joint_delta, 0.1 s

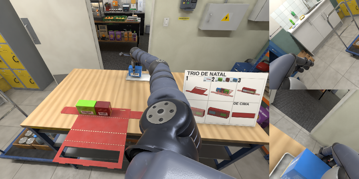R joints 60 73 -60 34 63 -53 39, 437 -850 976, 0 0 -100, 32 -95 0, 43, tips 17 18 124, 21 77 126, 4 77 125, -13 76 122, -27 75 109. L joints 22 57 -11 126 40 -77 36, 529 317 1068, 24 0 -97, -97 0 -24, 96, tips 16 13 123, 21 -106 124, 4 -106 125, -13 -107 122, -28 -104 102. Torso joints 755. Base. Head -66 40. Camera 87 -79 1475, 31 -69 -65, -91 -41 0

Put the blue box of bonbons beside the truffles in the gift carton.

R558535516560460423501486t502542484i499475494m500486496r500494499l500498500 L498501502500501502500500i500500500m500500500 B500500500
